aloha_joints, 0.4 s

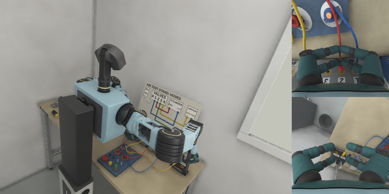R joints 58 122 -67 132 -81 76 73, 270 -450 220, 0 0 -100, -50 87 0, 22, tips 19 -19 109, 19 19 109, -19 19 109, -19 -19 109. L joints 86 16 -119 113 68 -65 10, 334 14 46, 9 -1 -100, 6 100 0, 0, tips 19 6 110, 19 -8 110, -19 -8 110, -19 7 110. Torso joints 829. Base. Camera -439 -681 856, 72 57 -39, 66 -73 15
[1.505, 0.278, -2.076, 1.964, 1.192, -1.128, 0.176, 0.00, 0.019, 0.006, 0.110, 0.019, -0.008, 0.110, -0.019, -0.008, 0.110, -0.019, 0.007, 0.110, 1.014, 2.123, -1.163, 2.299, -1.415, 1.325, 1.269, 0.19, 0.019, -0.019, 0.109, 0.019, 0.019, 0.109, -0.019, 0.019, 0.109, -0.019, -0.019, 0.109, 0.829, 0.000, 0.000, 0.000]

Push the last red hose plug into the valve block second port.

[1.506, 0.280, -2.073, 1.947, 1.203, -1.124, 0.156, 0.00, 0.019, 0.003, 0.108, 0.019, -0.003, 0.107, -0.019, -0.003, 0.107, -0.019, 0.002, 0.107, 1.012, 2.118, -1.162, 2.296, -1.416, 1.327, 1.271, 0.20, 0.019, -0.019, 0.109, 0.019, 0.020, 0.109, -0.019, 0.019, 0.109, -0.019, -0.019, 0.109, 0.829, 0.000, 0.000, 0.000]
